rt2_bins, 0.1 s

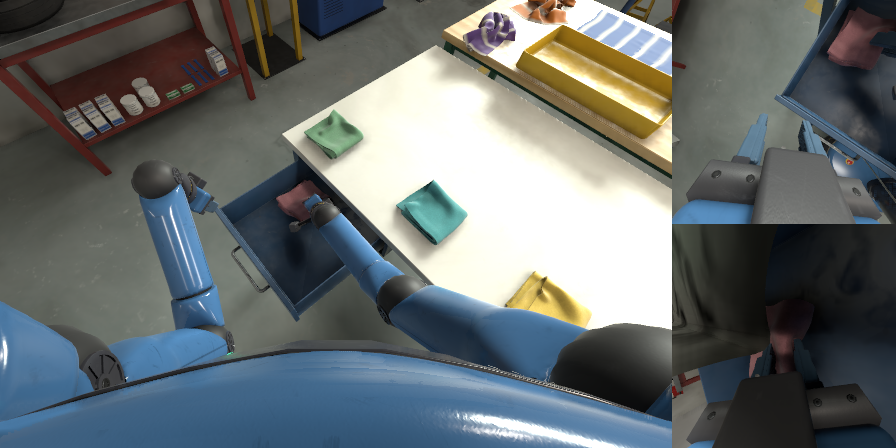R 625 75 682, 63 24 -74, -52 -58 -63, 28. L 511 336 890, 39 6 -92, -45 -86 -25, 46. Base. Head 0 62. Camera 95 0 1543, 47 0 -88, 0 -100 0

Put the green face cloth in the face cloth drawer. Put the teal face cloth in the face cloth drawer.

0 126 127 131 128 128 128 178 128 128 128 128 128 128 131 128 128 128 128 128
